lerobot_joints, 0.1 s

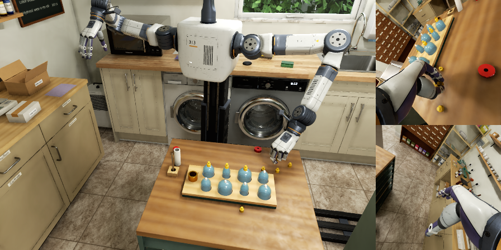R joints 73 101 -37 124 -83 85 -153, 378 -420 433, 0 0 -100, 100 0 0, 96, tips 15 -12 123, 21 106 124, 4 106 125, -13 107 122, -28 104 102. L joints 30 101 -81 115 131 -7 -63, 328 440 43, 0 0 -100, -86 51 0, 8, tips 15 -34 124, 24 -56 126, 6 -58 125, -10 -40 63, -21 -39 57. Torso joints 840. Base. Camera 1286 469 818, -75 -36 -55, -42 91 -2
{"right_j1.pos": 73.0, "right_j2.pos": 100.8, "right_j3.pos": -36.6, "right_j4.pos": 123.6, "right_j5.pos": -82.7, "right_j6.pos": 85.1, "right_j7.pos": -153.2, "right_grip.pos": 100, "right_thumb_x.pos": 15.0, "right_thumb_y.pos": -12.0, "right_thumb_z.pos": 123.1, "right_index_x.pos": 21.1, "right_index_y.pos": 105.7, "right_index_z.pos": 124.2, "right_middle_x.pos": 4.0, "right_middle_y.pos": 106.2, "right_middle_z.pos": 125.3, "right_ring_x.pos": -12.5, "right_ring_y.pos": 106.7, "right_ring_z.pos": 121.6, "right_little_x.pos": -28.1, "right_little_y.pos": 104.4, "right_little_z.pos": 102.2, "left_j1.pos": 29.9, "left_j2.pos": 101.4, "left_j3.pos": -80.6, "left_j4.pos": 114.9, "left_j5.pos": 130.7, "left_j6.pos": -7.0, "left_j7.pos": -62.5, "left_grip.pos": 8, "left_thumb_x.pos": 15.3, "left_thumb_y.pos": -34.2, "left_thumb_z.pos": 124.2, "left_index_x.pos": 23.9, "left_index_y.pos": -56.0, "left_index_z.pos": 126.0, "left_middle_x.pos": 6.5, "left_middle_y.pos": -57.6, "left_middle_z.pos": 125.0, "left_ring_x.pos": -9.8, "left_ring_y.pos": -39.8, "left_ring_z.pos": 63.2, "left_little_x.pos": -21.2, "left_little_y.pos": -39.0, "left_little_z.pos": 57.0, "t1.pos": 840.1, "forward.pos": 0.0, "left.pos": 0.0, "turn_left.pos": 0.0}

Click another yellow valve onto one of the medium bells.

{"right_j1.pos": 73.0, "right_j2.pos": 100.6, "right_j3.pos": -36.3, "right_j4.pos": 123.5, "right_j5.pos": -82.7, "right_j6.pos": 85.5, "right_j7.pos": -153.1, "right_grip.pos": 100, "right_thumb_x.pos": 14.9, "right_thumb_y.pos": -11.9, "right_thumb_z.pos": 123.1, "right_index_x.pos": 21.1, "right_index_y.pos": 105.6, "right_index_z.pos": 124.3, "right_middle_x.pos": 3.9, "right_middle_y.pos": 106.2, "right_middle_z.pos": 125.3, "right_ring_x.pos": -12.6, "right_ring_y.pos": 106.7, "right_ring_z.pos": 121.6, "right_little_x.pos": -28.1, "right_little_y.pos": 104.4, "right_little_z.pos": 102.2, "left_j1.pos": 14.0, "left_j2.pos": 102.4, "left_j3.pos": -63.2, "left_j4.pos": 115.9, "left_j5.pos": 117.5, "left_j6.pos": -5.3, "left_j7.pos": -43.4, "left_grip.pos": 0, "left_thumb_x.pos": 16.3, "left_thumb_y.pos": -45.2, "left_thumb_z.pos": 120.2, "left_index_x.pos": 22.1, "left_index_y.pos": -49.9, "left_index_z.pos": 123.8, "left_middle_x.pos": 6.4, "left_middle_y.pos": -52.4, "left_middle_z.pos": 123.0, "left_ring_x.pos": -9.8, "left_ring_y.pos": -39.8, "left_ring_z.pos": 60.2, "left_little_x.pos": -20.2, "left_little_y.pos": -40.0, "left_little_z.pos": 54.0, "t1.pos": 839.1, "forward.pos": 0.0, "left.pos": 0.1, "turn_left.pos": 0.0}
